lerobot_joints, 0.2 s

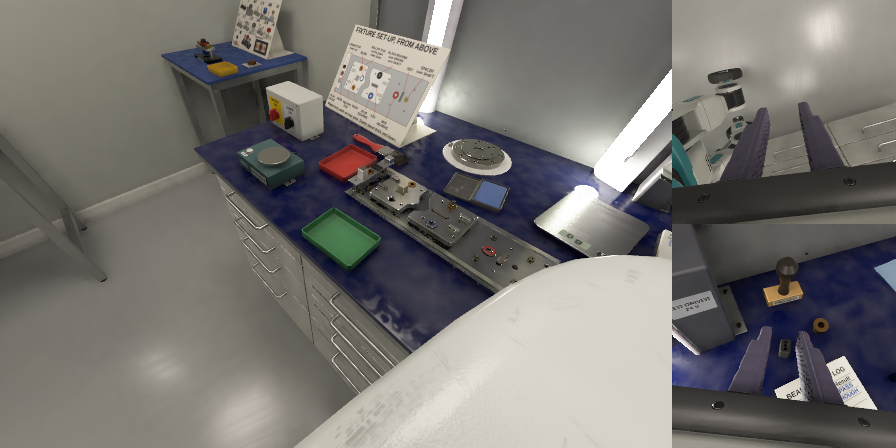R joints 96 102 -124 40 -113 48 72, 45 -981 49, -26 -64 -72, -92 38 0, 30. L joints 111 61 -93 125 107 -96 154, 351 238 179, 0 0 -100, 100 -3 0, 35. Torso joints 374. Base. Head -34 46. Camera 137 -46 484, 57 -39 -72, -57 -82 0
{"right_j1.pos": 96.5, "right_j2.pos": 101.6, "right_j3.pos": -123.7, "right_j4.pos": 40.3, "right_j5.pos": -113.3, "right_j6.pos": 48.0, "right_j7.pos": 71.5, "right_grip.pos": 23, "left_j1.pos": 111.3, "left_j2.pos": 60.6, "left_j3.pos": -93.4, "left_j4.pos": 125.3, "left_j5.pos": 107.2, "left_j6.pos": -96.1, "left_j7.pos": 153.9, "left_grip.pos": 27, "t1.pos": 373.9, "forward.pos": 0.0, "left.pos": 0.0, "turn_left.pos": 0.0, "pan.pos": -34.4, "tilt.pos": 45.8}

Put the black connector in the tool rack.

{"right_j1.pos": 97.8, "right_j2.pos": 99.1, "right_j3.pos": -132.8, "right_j4.pos": 37.3, "right_j5.pos": -107.6, "right_j6.pos": 44.2, "right_j7.pos": 72.9, "right_grip.pos": 23, "left_j1.pos": 111.3, "left_j2.pos": 60.6, "left_j3.pos": -93.4, "left_j4.pos": 125.3, "left_j5.pos": 107.2, "left_j6.pos": -96.1, "left_j7.pos": 153.9, "left_grip.pos": 27, "t1.pos": 373.9, "forward.pos": 0.0, "left.pos": 0.0, "turn_left.pos": 0.0, "pan.pos": -34.4, "tilt.pos": 45.8}
